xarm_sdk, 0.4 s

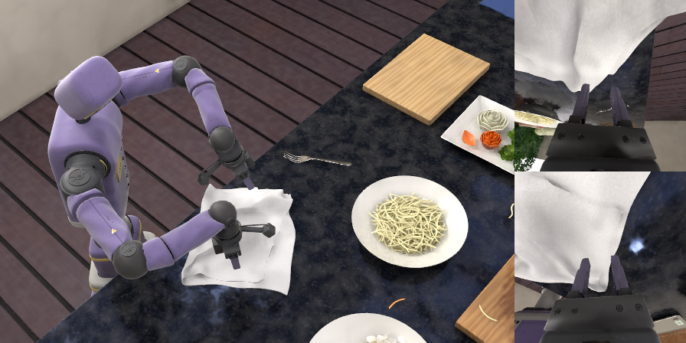R 383 -257 74, 6 0 -100, 17 -99 1, 31. L 419 -12 76, 28 3 -96, -29 95 -5, 31. Camera 503 -1168 1440, -3 66 -75, 100 -3 -6
right.set_servo_cartesian([383.3, -257.5, 74.3, 179.5, -3.5, 9.8])
right.set_gripper_position(391)
left.set_servo_cartesian([419.2, -12.0, 76.1, -176.8, 16.2, -161.9])
left.set_gripper_position(390)

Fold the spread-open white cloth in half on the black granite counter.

right.set_servo_cartesian([398.6, -258.1, 74.2, 179.7, -3.9, -7.3])
left.set_servo_cartesian([441.2, -13.0, 76.0, -177.9, 20.7, -178.0])
